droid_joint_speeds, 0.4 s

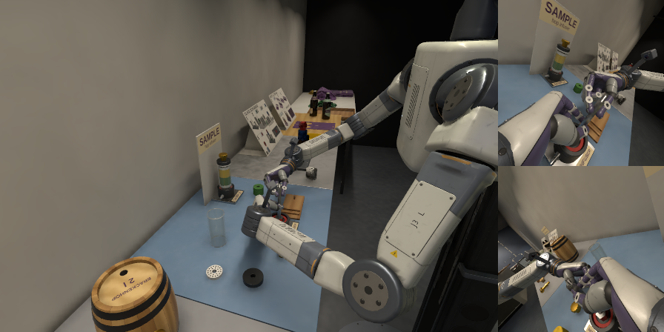R joints 31 41 -61 90 133 -35 -14, 458 -20 153, -43 85 -31, 89 45 -1, 0, tips 15 37 124, 16 56 125, 7 45 63, -10 43 56, -22 42 51. L joints 20 24 -38 84 95 -53 -5, 458 -12 107, -48 -74 -47, -84 55 0, 0, tips 16 -38 124, 16 -58 126, 7 -45 63, -10 -43 56, -22 -42 50. Torso joints 874. Base. Camera 283 722 608, 32 -85 -42, -94 -34 -4

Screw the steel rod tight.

[-0.07, 0.06, 0.01, 0.13, -0.03, 0.21, 0.06, 1.00, 0.000, 0.000, 0.000, 0.000, 0.000, 0.000, 0.000, 0.000, 0.000, 0.000, 0.000, 0.000, 0.000, 0.000, 0.000, 0.08, -0.04, -0.02, -0.11, 0.07, -0.16, -0.12, 1.00, 0.000, 0.000, 0.000, 0.000, 0.000, 0.000, 0.000, 0.000, 0.000, 0.000, 0.000, 0.000, 0.000, 0.000, 0.000, 0.000, 0.000, 0.000, 0.000]
